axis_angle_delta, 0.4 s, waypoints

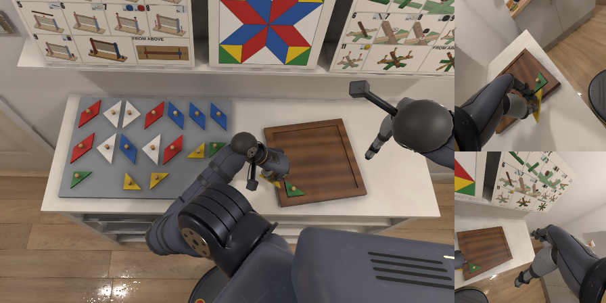R 433 86 465, 0 0 -100, 100 0 0, 96, tips 15 -12 123, 21 106 124, 4 106 125, -13 107 122, -28 104 102. L 360 246 77, -1 0 -100, -66 75 1, 6, tips 15 -35 125, 24 -54 126, 7 -58 126, -10 -41 63, -21 -40 57. Base. Camera -24 141 1057, 33 25 -91, 65 -76 3

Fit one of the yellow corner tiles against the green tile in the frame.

right position: 0.0 0.0 0.0; rotation: 0.89 0.46 0.02 0.1
left position: 4.5 -5.6 -0.2; rotation: -0.37 -0.55 0.75 1.1; gripper: 0.0; thumb: 0.0 -0.5 -0.1; index: 0.0 0.1 0.0; middle: 0.0 0.4 -0.1; ring: 0.0 0.0 0.0; little: 0.0 0.0 0.0
